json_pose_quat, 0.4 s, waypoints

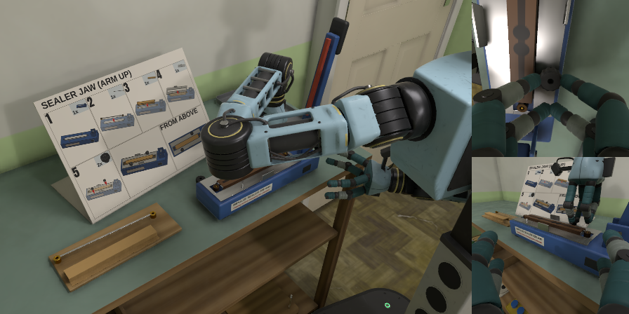R 206 196 92, 56 83 -2, 83 -56 1, 112, tips 19 -66 131, 19 66 131, -19 66 131, -19 -66 131. L 367 291 85, 0 0 -100, 94 35 0, 19, tips 18 17 130, 19 -17 130, -19 -6 127, -19 6 127. Base. Camera -430 750 757, 71 -33 -62, -39 -92 4
{"right": {"position": [0.206, 0.196, 0.092], "rotation": [0.329, -0.628, -0.337, -0.620], "gripper": 0.112, "thumb": [0.019, -0.066, 0.131], "index": [0.019, 0.066, 0.131], "middle": [-0.019, 0.066, 0.131], "ring": [-0.019, -0.066, 0.131]}, "left": {"position": [0.367, 0.291, 0.085], "rotation": [0.001, -0.568, -0.823, 0.001], "gripper": 0.019, "thumb": [0.018, 0.017, 0.130], "index": [0.019, -0.017, 0.130], "middle": [-0.019, -0.006, 0.127], "ring": [-0.019, 0.006, 0.127]}, "base": [0.000, 0.000, 0.000]}

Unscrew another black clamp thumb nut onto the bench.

{"right": {"rotation": [0.328, -0.627, -0.338, -0.620]}, "left": {"position": [0.377, 0.297, 0.086], "rotation": [0.000, -0.286, -0.958, 0.003], "gripper": 0.004, "thumb": [0.018, 0.004, 0.126], "index": [0.019, 0.003, 0.122], "middle": [-0.019, 0.003, 0.123], "ring": [-0.019, -0.002, 0.123]}}
